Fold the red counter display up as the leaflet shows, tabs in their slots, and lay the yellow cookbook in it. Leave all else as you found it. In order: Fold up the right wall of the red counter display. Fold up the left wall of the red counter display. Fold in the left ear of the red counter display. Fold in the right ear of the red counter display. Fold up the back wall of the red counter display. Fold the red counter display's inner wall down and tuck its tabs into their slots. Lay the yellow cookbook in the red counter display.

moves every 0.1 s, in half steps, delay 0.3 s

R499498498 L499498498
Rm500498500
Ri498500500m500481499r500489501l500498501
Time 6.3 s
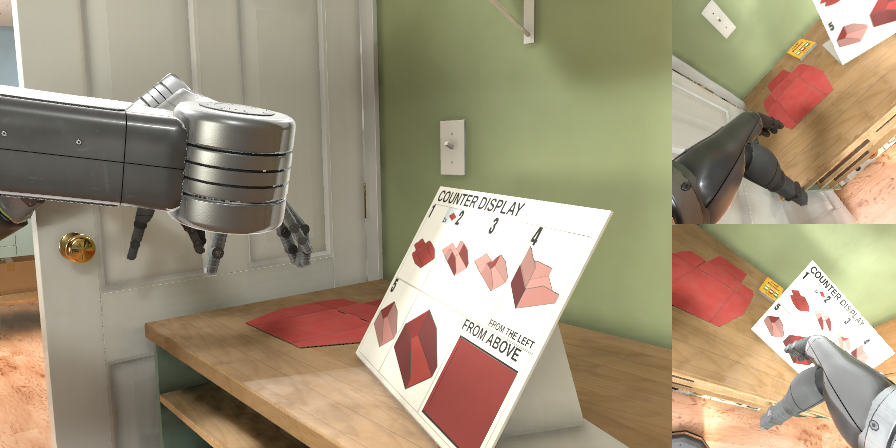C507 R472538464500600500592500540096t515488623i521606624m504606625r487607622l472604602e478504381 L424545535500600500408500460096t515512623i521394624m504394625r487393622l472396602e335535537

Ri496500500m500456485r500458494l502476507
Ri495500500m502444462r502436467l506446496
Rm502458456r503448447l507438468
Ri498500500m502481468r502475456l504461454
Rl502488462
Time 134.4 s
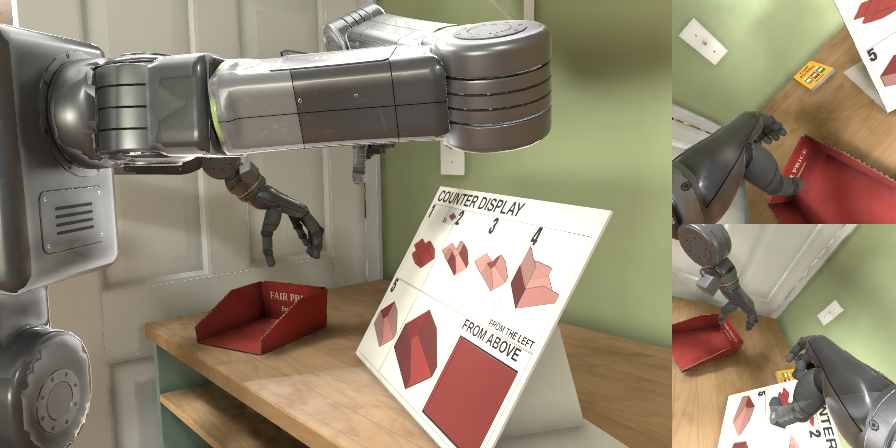C507 R509512492503598517512483598039t515509615i515585616m506544575r490540566l478539560e531489390 L479551546508600503408508462070t515496624i521411625m504411625r487410622l473410609e375500522

L459498523500494500500e468492511 B498493486
L457498523500494500500 B498492484
L454498525500492500500 B498492483
L450496528500492500500 B498491481
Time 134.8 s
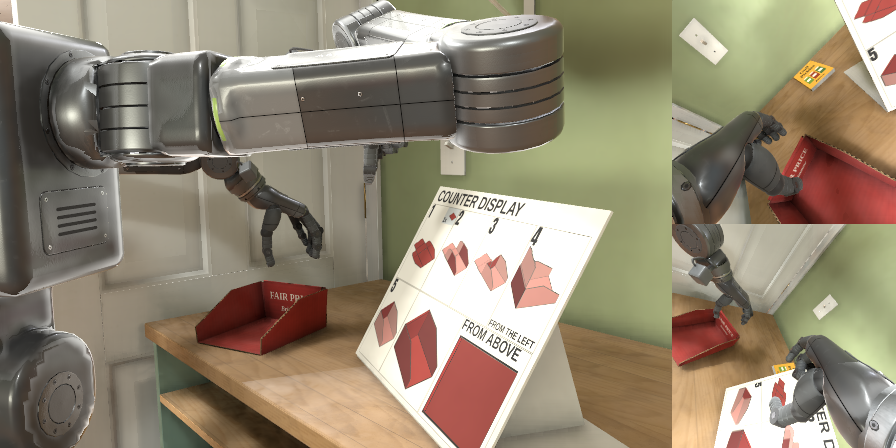C507 R513512488503598517515483597039t515509615i515585616m506544575r490540566l478539560e532489384 L479551546508600503408508462070t515496624i521411625m504411625r487410622l473410609e375500524

L445498532500492500500 B497491480
L442498533500492500500 B497490480
L440498534500492500500 B497490479
L440498534500490500500e451492511 B498490478
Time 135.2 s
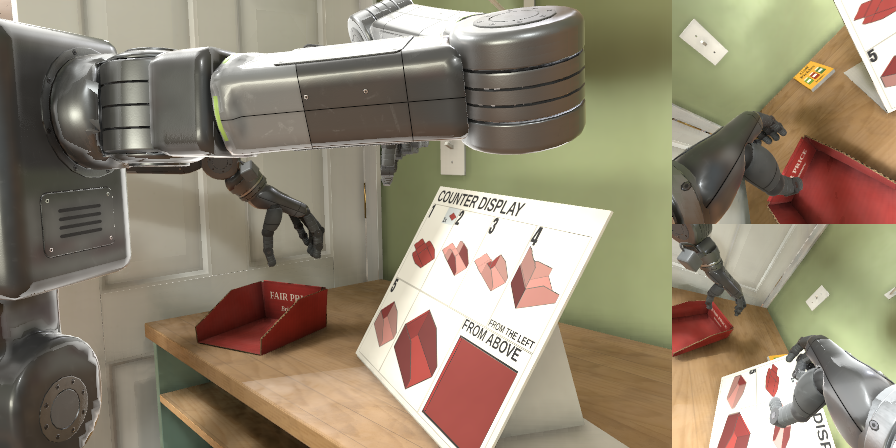C507 R519512479504598517520483596039t515509615i515585616m506544575r490540566l478539560e533489376 L480551546508600503408508462070t515496624i521411625m504411625r487410622l473410609e375500526

L439498536500490500500 B497489477
L435498540500490500500 B497489476
L435498538500490500500 B497489476
L432498536500490500500 B497489476
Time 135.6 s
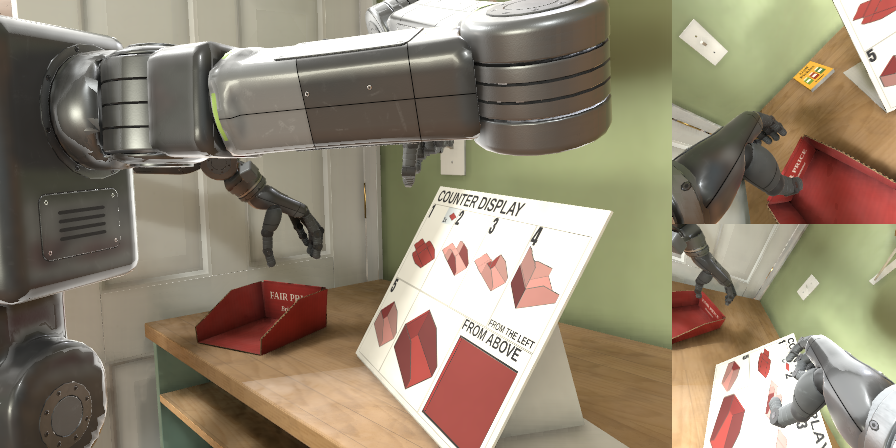C507 R526512469505598517526483595039t515509615i515585616m506544575r490540566l478539560e533489365 L479551546508600503408509462070t515496624i521411625m504411625r487410622l473410609e374500528

L432498541498490501500 B497488475
L434498540498490501500e443490505 B497488475
L434498540500490500500e444492505 B497488475
L433498538500490500500e442494503 B497489476
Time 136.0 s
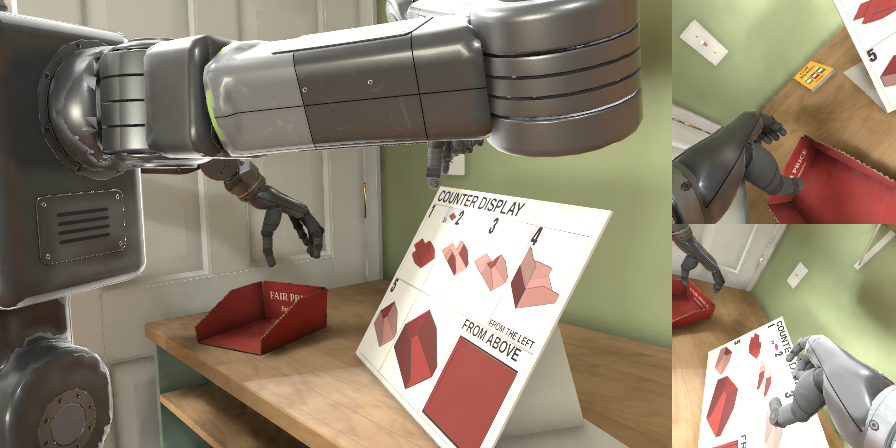C507 R533512457506598516533483593039t515509615i515585616m506544575r490540566l478539560e532489353 L479551546508600504408509462070t515496624i521411625m504411625r487410622l473410609e374499529

L433498538500490500500 B497489476
L435498538500490500500 B497489476
L437498539500490500500 B497489477
L439498536500490500500 B497489477
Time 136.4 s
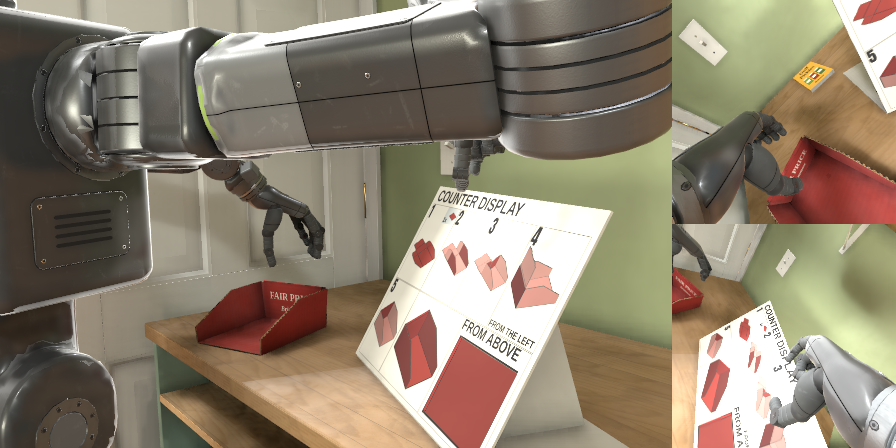C507 R539512444507598516540483590039t515509615i515585616m506544575r490540566l478539560e531489340 L480551546508600503408508462070t515496624i521411625m504411625r487410622l473410609e375498530

L439498536500492500500 B497489478
L442498533500492500500 B497490479
L444498534500492500500 B498491480
L447500531500492500500 B498491481
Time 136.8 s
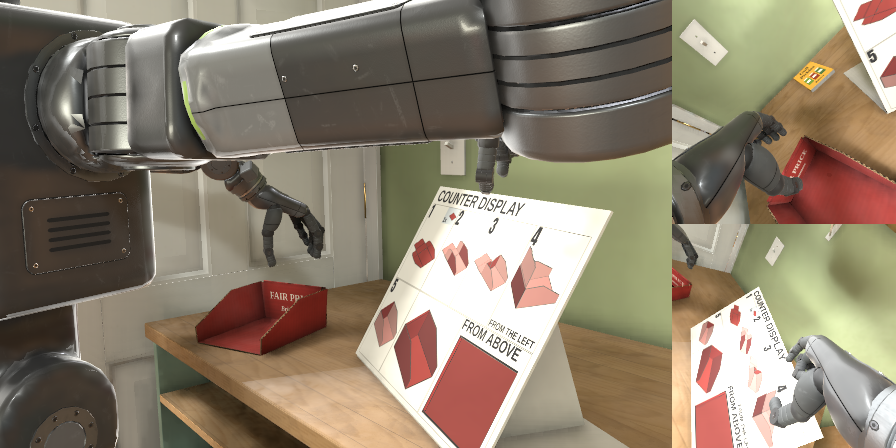C507 R544512432509598515546483587039t515509615i515585616m506544575r490540566l478539560e528489328 L480551546508600503408509462070t515496624i521411625m504411625r487410622l473410609e375498529

L450500532500492500500e463490498 B498491482
L455500528501492502500 B498492483
L460496525500494500500 B498493485
L463498521498494501500 B498494486
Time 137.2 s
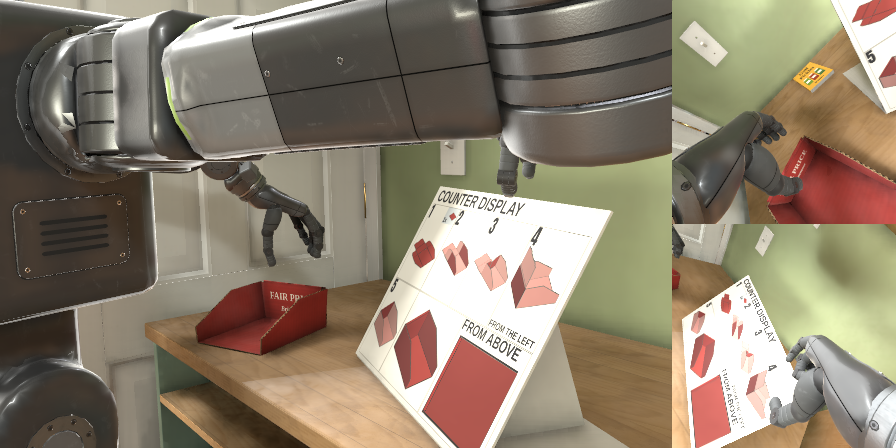C507 R547512421509598515551483584039t515509615i515585616m506544575r490540566l478539560e526489318 L480551545508600503408509463070t515496624i521411625m504411625r487410622l473410609e375498528

L466498523 B498494488
L471498519500496500500 B499495489
R500498500 L474500517500496500500 B499496491
L479500512500496500500 B499496492
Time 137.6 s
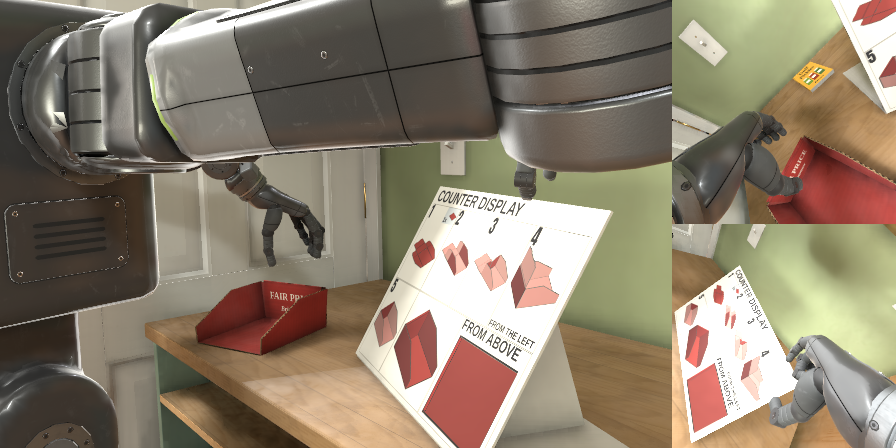C507 R550512412510598514555483582039t515509615i515585616m506544575r490540566l478539560e523489311 L480550545508600503408508463070t515496624i521411625m504411625r487410622l473410609e375497527

L482500510 B499497494
L489498506 B500498496
R498498501 L493498505
hold
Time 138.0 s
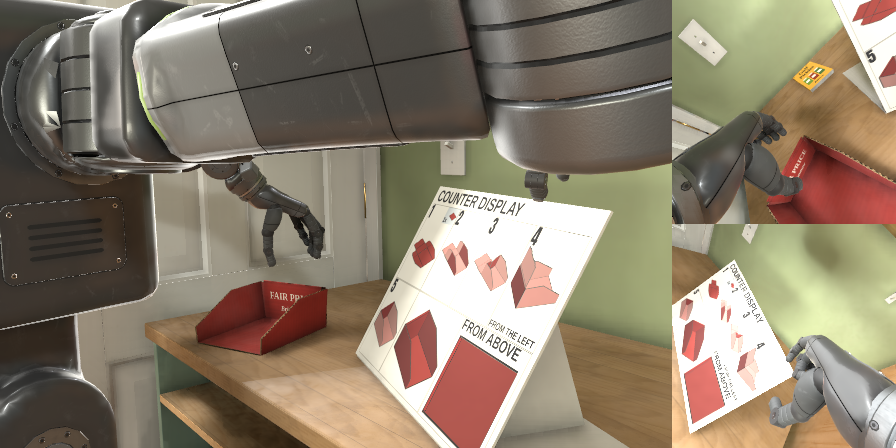C507 R551512408511598514557483580039t515509615i515585616m506544575r490540566l478539560e521489306 L480551545508600503408508462070t515496624i521411625m504411625r487410622l473410609e376497526

hold
hold
hold
hold
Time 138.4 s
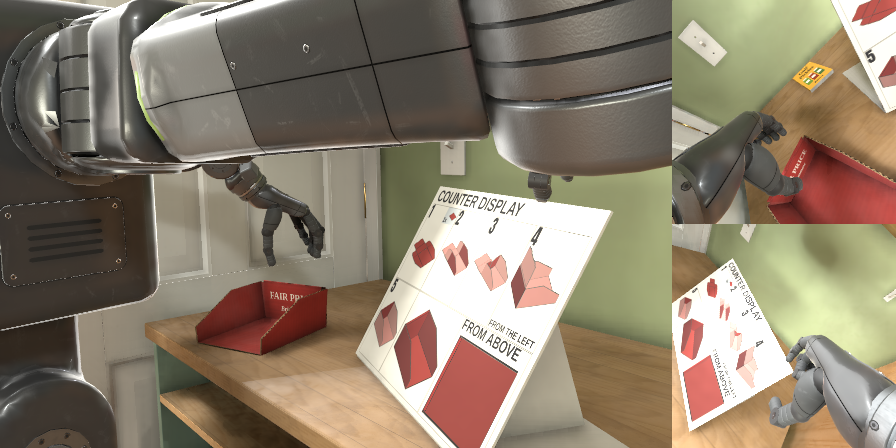C507 R551512407511598514558483580039t515509615i515585616m506544575r490540566l478539560e521489305 L480551546508600503407508463070t515496624i521411625m504411625r487410622l473410609e376497526

hold
Le501528497
Le498546494
Le497552492
Le499548492
Le505554490
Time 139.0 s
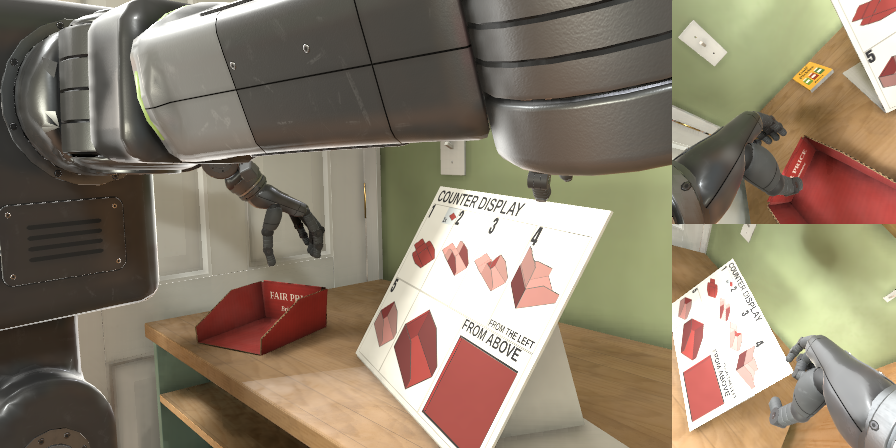C507 R551512407511598514558483580039t515509615i515585616m506544575r490540566l478539560e521489305 L480550545508600503407508463070t515496624i521411625m504411625r487410622l473410609e376499526

Le509554488
Le510556486
Le511556483
Le517556481
